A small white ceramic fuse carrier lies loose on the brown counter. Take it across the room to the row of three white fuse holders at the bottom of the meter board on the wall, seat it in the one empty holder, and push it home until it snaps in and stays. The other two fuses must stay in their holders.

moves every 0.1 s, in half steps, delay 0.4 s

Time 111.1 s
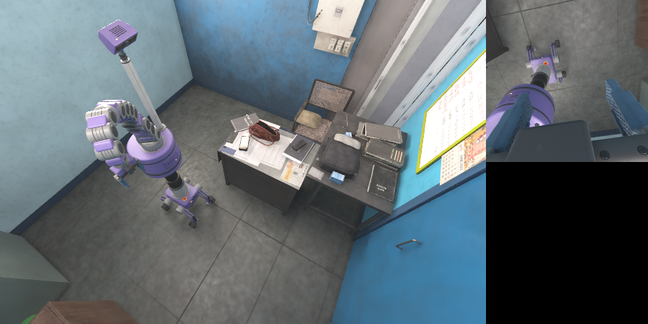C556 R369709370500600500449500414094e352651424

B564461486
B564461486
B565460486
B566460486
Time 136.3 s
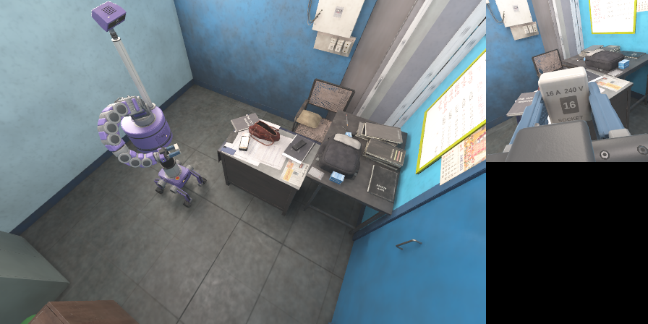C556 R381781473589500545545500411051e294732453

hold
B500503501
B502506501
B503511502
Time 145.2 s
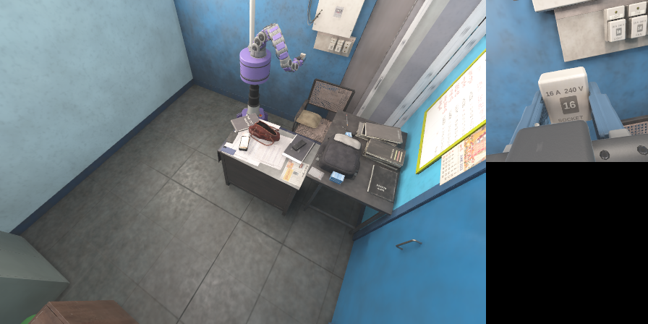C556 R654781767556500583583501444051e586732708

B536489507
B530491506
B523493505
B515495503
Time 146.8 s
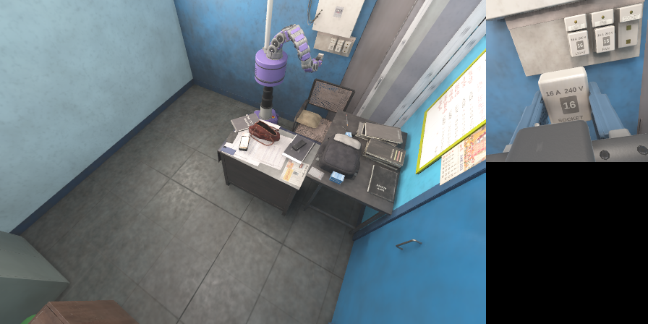C556 R696781765551500586586500449051e632732704

R599490529
R597490529
R596492527500502500500e583514552
R598492525
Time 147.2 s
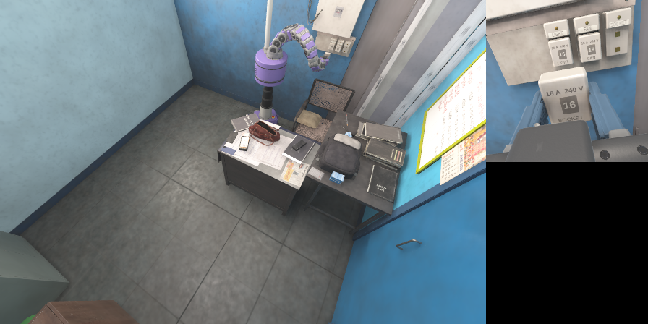C556 R714780769550500587587501450051e648732712

R593492528
R587492533
R572492538
R556496539
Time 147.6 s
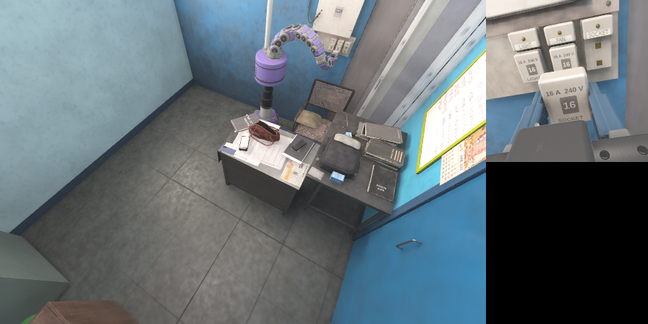C556 R736779774550501587587501450051e666734724

R537496536
R523494534
R511494526
R506496519
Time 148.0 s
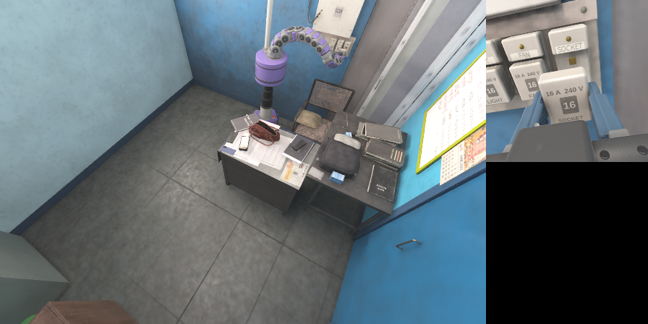C556 R754779781549501587587501451051e680739735

R504498513
R502498510
R499496508
R499496506
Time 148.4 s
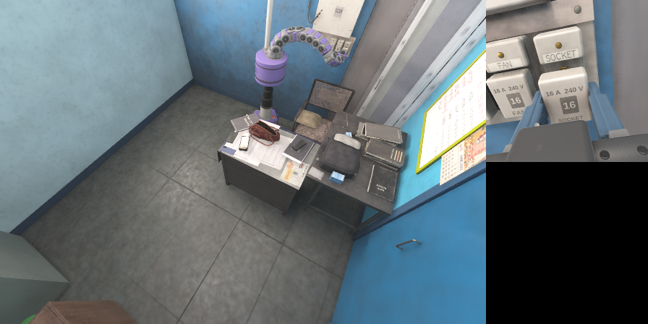C556 R761779787550500586586501450051e684741741

hold
hold
hold
R501496508
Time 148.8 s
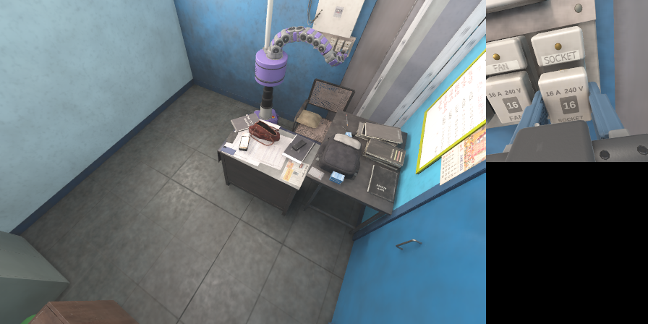C556 R762779789550500586586501450051e685741742

R504496513
R504496513
R504496511
R502496510
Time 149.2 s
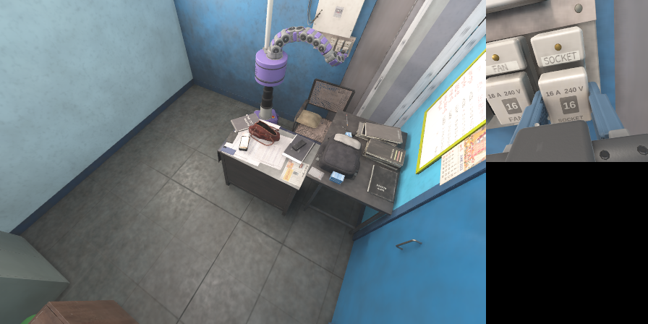C556 R762779789551500586586501449051e685741743

R502498510
R500498510
R500498510
R502496510
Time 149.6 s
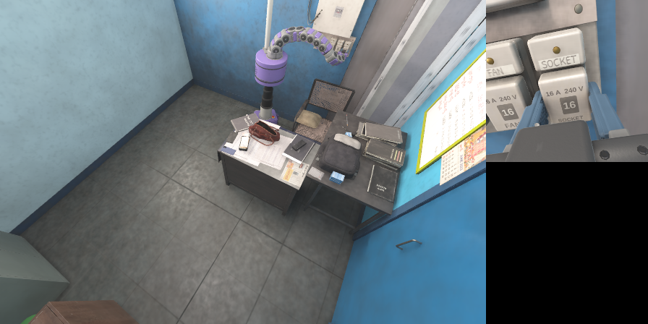C556 R764779792550500586586501450051e686742744

R502498512
R504498513
R504498511500500500500
R499498506
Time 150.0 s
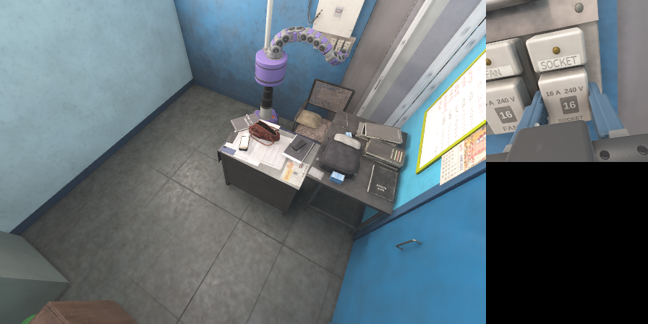C556 R764779793550500586586501450051e687742745

R496498501
R493498497
R491498494
hold
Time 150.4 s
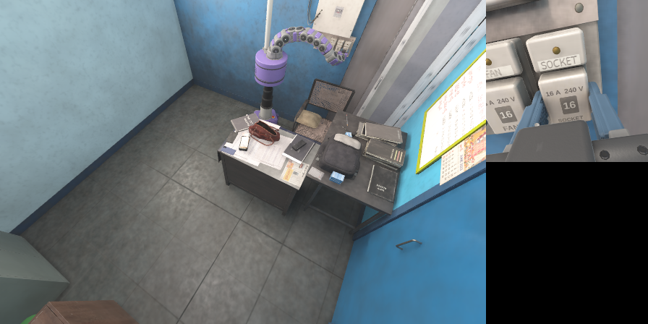C556 R764779793550500586586501450051e687742746

hold
hold
hold
hold
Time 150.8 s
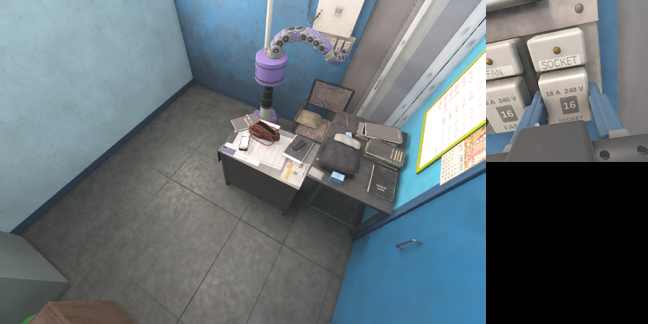C556 R764779792550500586586501450051e686742745

R496496501
hold
hold
hold
R496496501
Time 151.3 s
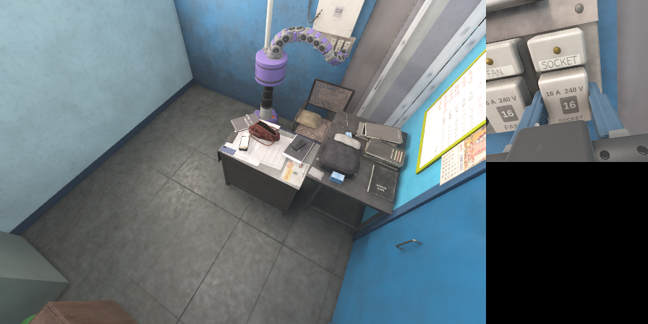C556 R764779792550500586586501450051e686742745

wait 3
R496496501500500500515
R496496501500500500509
hold
hold
R496498499
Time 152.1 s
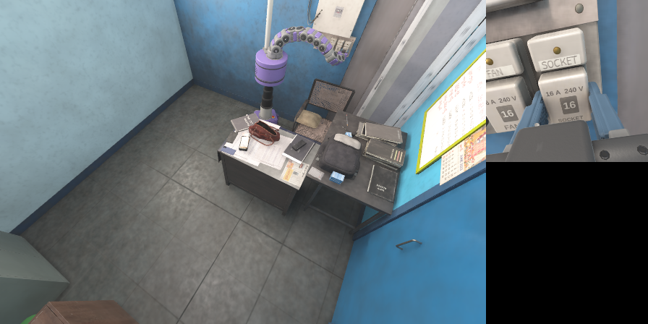C556 R764779792550500586586501450051e686742745

R485498484
R473498462
R461496442
R452494425500500500534
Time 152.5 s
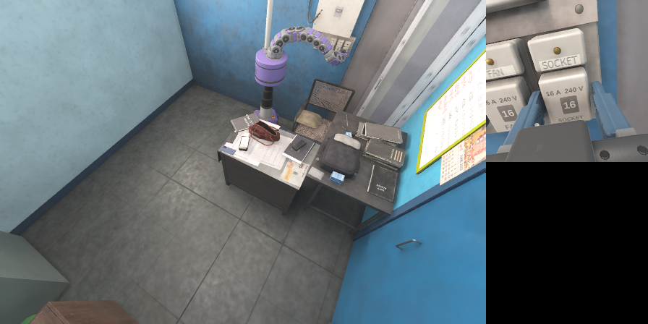C556 R764779792550500586586501450060e686742745

R444494415
R443494411
R450496418
R462496438
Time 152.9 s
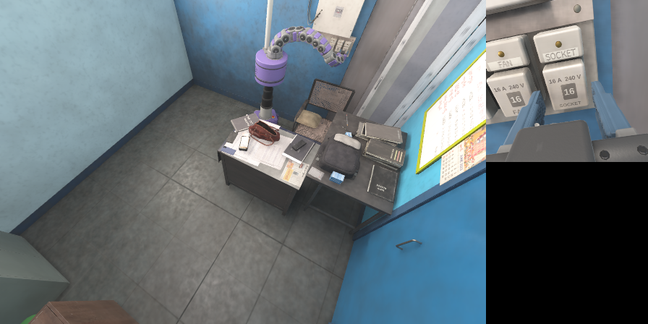C556 R759779784551500586586501449060e682741739

R478496467
hold
hold
hold
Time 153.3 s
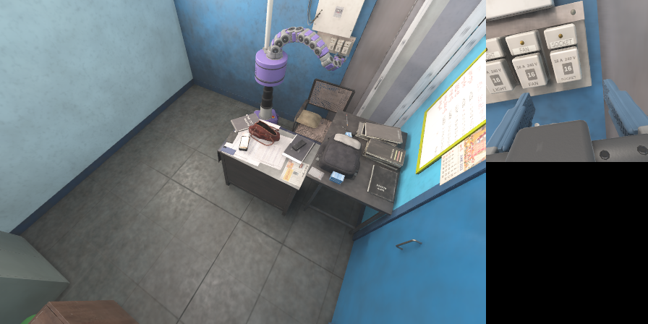C556 R748779766551501586586501449093e673741726

hold
hold
hold
hold
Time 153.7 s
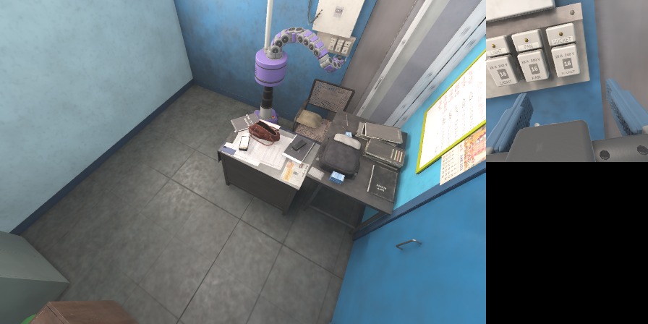C556 R746779762551501586586501449094e672741724

hold
hold
hold
hold
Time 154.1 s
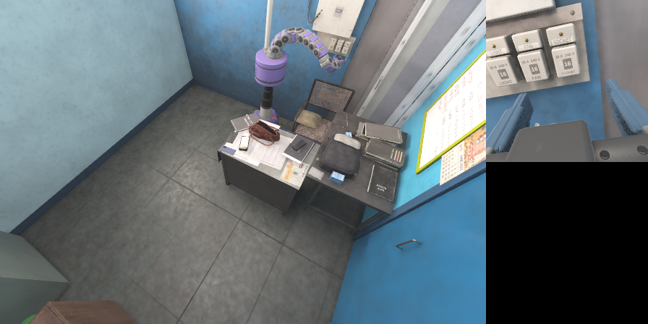C556 R746779762550500586586501450094e672741724

hold
hold
hold
hold
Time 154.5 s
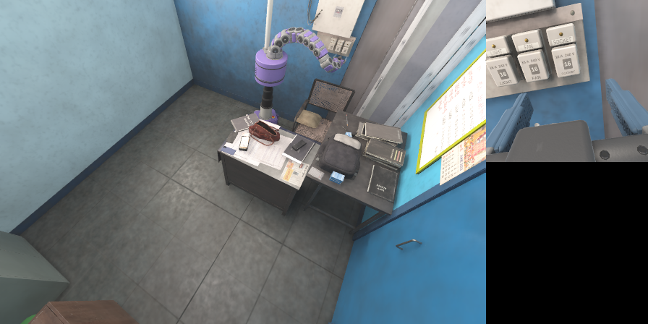C556 R746779762550500586586501450094e672741724

done
